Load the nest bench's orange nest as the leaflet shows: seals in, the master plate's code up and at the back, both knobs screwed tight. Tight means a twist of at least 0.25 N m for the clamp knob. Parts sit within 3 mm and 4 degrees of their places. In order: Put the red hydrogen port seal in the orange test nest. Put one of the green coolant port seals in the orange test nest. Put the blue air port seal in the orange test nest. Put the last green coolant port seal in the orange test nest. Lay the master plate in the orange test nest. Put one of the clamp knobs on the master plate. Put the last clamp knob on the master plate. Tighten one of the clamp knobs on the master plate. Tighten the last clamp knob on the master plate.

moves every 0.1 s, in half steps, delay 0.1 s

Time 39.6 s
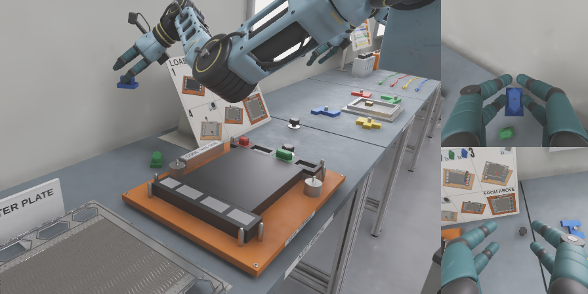C524 R578542531456576547573500568050t519467631i519533631m481533631r481467631e674523491 L441548474425566510513499599003t519509630i519490629m481483631r481517631e505529396

L624530468500516500500e525548441
L630532467499516498500t500501501i500499501m500509497r500491497e538550445
L635534467499516498500t500504502i500494503m500505499r500495499e563558452
L634534465499516498500i500495502e577562458
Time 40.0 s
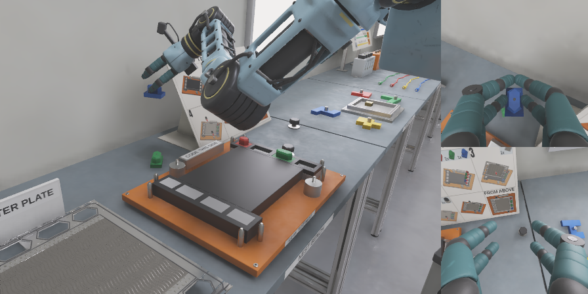C524 R578542531456576547573500568050t519467631i519533631m481533631r481467631e674523491 L461553469426565517522499598000t519507628i519493628m481483631r481517631e510537386

L634534465498516501500t500500499i500500499m500510497r500490497e586558457
L631532464498516501500t500496498i500507497m500514495r500486495e585550456
L632534466500516500500i500507497e590542455
L632534466499516498500e589536454
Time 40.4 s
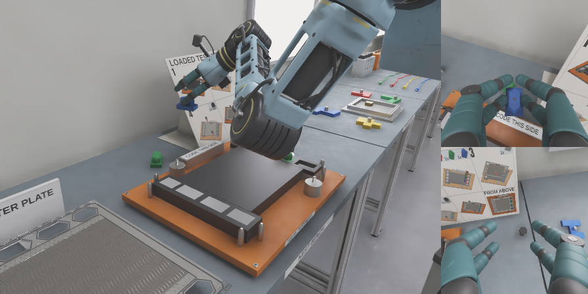C524 R578542531456576547573500568050t519467631i519533631m481533631r481467631e674523491 L483558464428565524531499595001t519508629i519491628m481483631r481517631e523547378

L632534466499516498500i500502499e580528451
L632534466500516500500t500504501i500494502m500505498r500495498e587522450
L632534466500516500500e580514449
L632532466500516500500t500502501i500497501m500507497r500493497e566508450
